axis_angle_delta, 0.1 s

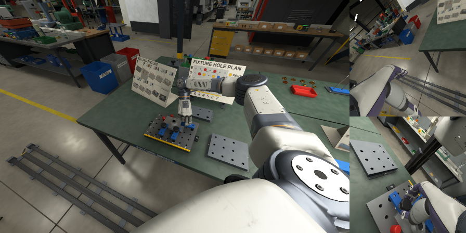R 503 -322 955, 0 -1 -100, -91 41 0, 28, tips 15 26 125, 24 69 125, 6 67 125, -10 40 64, -21 39 58. L 412 464 1216, 0 0 -100, -100 0 0, 96, tips 15 12 123, 21 -106 124, 4 -106 125, -13 -107 122, -28 -104 102. Base. Head -28 47. Camera 121 -37 1491, 61 -32 -73, -47 -88 0

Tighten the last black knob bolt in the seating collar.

right position: 0.0 0.0 0.0; rotation: -0.01 -0.02 -1.00 24.0; gripper: 1.3; thumb: 0.2 1.7 -0.5; index: -0.1 -0.9 -0.2; middle: 0.0 -0.8 -0.3; ring: 0.0 0.0 -0.3; little: 0.1 0.1 -0.3
left position: 0.0 0.0 0.0
base: 0.0 0.0 0.0
